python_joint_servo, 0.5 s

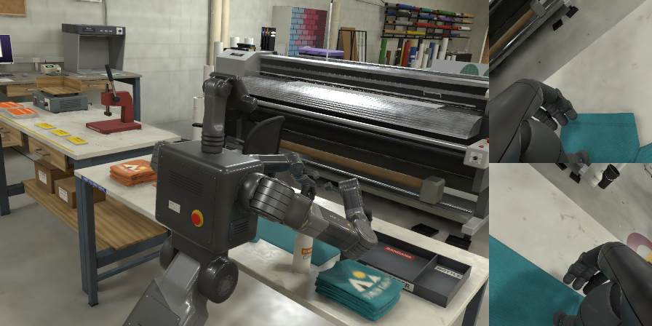R joints 59 25 -52 77 32 -72 40, 638 -166 33, 0 0 -100, 100 -1 0, 36, tips 14 21 124, 21 72 125, 4 72 125, -12 73 122, -28 75 109. L joints 76 10 -71 43 45 -57 37, 714 109 33, 0 0 -100, -100 1 0, 40, tips 15 -19 125, 21 -74 125, 4 -74 125, -12 -75 122, -27 -77 109. Torso joints 279. Base. Camera -814 -861 778, 71 63 -31, 68 -73 6
right.servo_j([1.038, 0.444, -0.914, 1.339, 0.564, -1.256, 0.690])
right.gripper.move(0.036)
right.move_thumb(0.014, 0.021, 0.124)
right.move_index(0.021, 0.072, 0.125)
right.move_middle(0.004, 0.072, 0.125)
right.move_ring(-0.012, 0.073, 0.122)
right.move_little(-0.028, 0.075, 0.109)
left.servo_j([1.319, 0.179, -1.231, 0.757, 0.793, -0.992, 0.641])
left.gripper.move(0.040)
left.move_thumb(0.015, -0.019, 0.125)
left.move_index(0.021, -0.074, 0.125)
left.move_middle(0.004, -0.074, 0.125)
left.move_ring(-0.012, -0.075, 0.122)
left.move_little(-0.027, -0.077, 0.109)
torso.move(0.279)
base.move(0.000, 0.000, 0.000)

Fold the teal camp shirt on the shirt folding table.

right.servo_j([1.019, 0.445, -0.916, 1.337, 0.555, -1.237, 0.695])
right.move_thumb(0.015, 0.021, 0.124)
right.move_middle(0.004, 0.073, 0.125)
left.servo_j([1.303, 0.176, -1.233, 0.749, 0.785, -0.976, 0.644])
left.gripper.move(0.039)
left.move_thumb(0.015, -0.019, 0.124)
